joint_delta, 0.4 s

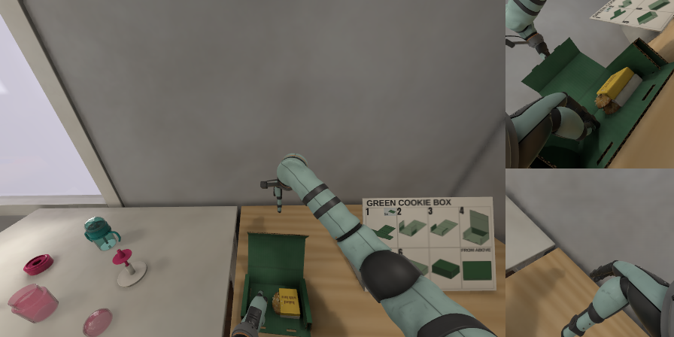R joints 76 12 -26 62 59 -103 66, 653 -15 973, -8 4 -100, 99 11 -7, 81, tips 13 -10 103, 18 89 104, 3 90 105. L joints 22 26 -64 114 -18 -77 94, 407 21 771, 50 -11 -86, -84 18 -51, 0, tips 11 -43 101, 18 -41 105, 3 -43 104. Torso joints 231. Base. Camera 159 12 1383, 87 11 -48, 12 -99 -2

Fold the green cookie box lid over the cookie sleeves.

R468492488506496496501500t500500500i500500500m500500500 L503500499487502509503501t502502501i499505498m500500501 B500500500
